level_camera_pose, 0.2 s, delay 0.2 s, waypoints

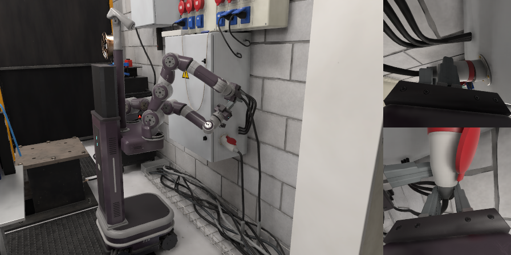R 274 283 1565, 60 41 69, 38 -90 20, 31. L 241 313 1606, 70 -58 43, -69 -37 62, 0. Camera 1271, -1 28 96, 100 2 0
R568571641560541569538410520031 L560578652570442543431463562000

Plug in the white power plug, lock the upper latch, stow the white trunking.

R567567642561540568536409521021 L559576652570442541432463563000
